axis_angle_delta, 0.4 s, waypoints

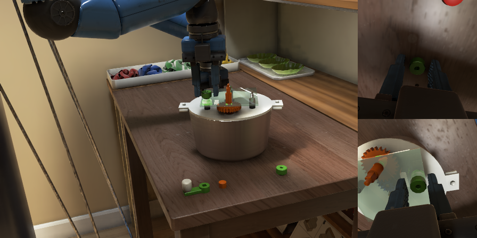R 399 -100 166, 0 0 -100, -92 40 0, 32. L 498 167 19, 0 0 -100, -100 -2 0, 37. Base. Camera 129 -961 447, 21 91 -36, 96 -25 -8

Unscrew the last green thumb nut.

right position: 0.0 0.0 0.0; rotation: 0.00 0.01 1.00 9.9; gripper: 1.7
left rotation: -0.20 -0.16 0.97 0.1
base: 0.0 0.0 0.0
